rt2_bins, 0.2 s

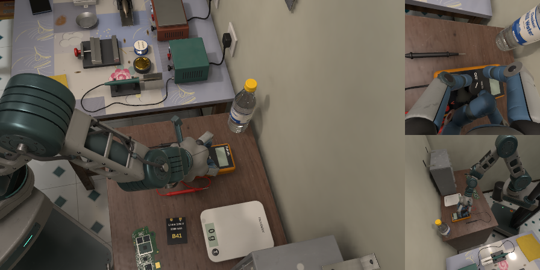R 381 510 53, 2 57 -82, 100 -4 0, 26, tips 0 -14 159, 39 0 158, 0 31 159, 23 0 98. Camera 544 138 923, -20 44 -88, 83 54 8

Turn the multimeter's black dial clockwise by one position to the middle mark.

0 128 128 128 128 128 128 242 128 131 126 128 128 128 128 126 128 128 128 128
